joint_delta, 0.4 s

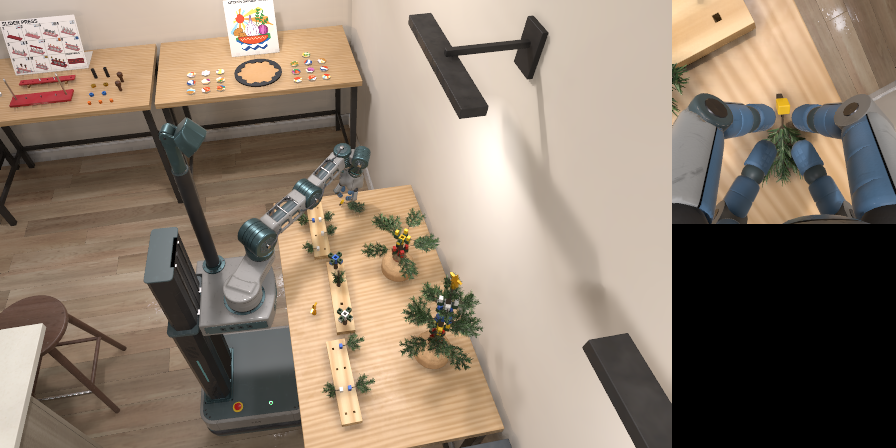R joints -63 23 75 8 59 109 -38, 512 469 92, -21 18 -96, 92 36 -13, 27, tips 0 -23 157, 23 0 158, 0 23 157, -23 0 158. Torso joints 593. Base. Camera 303 -984 1665, 7 63 -77, 99 -12 -1

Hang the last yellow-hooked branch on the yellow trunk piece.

R491504520487513495490501t500500500i500500500m500500500r500500500 B500500500
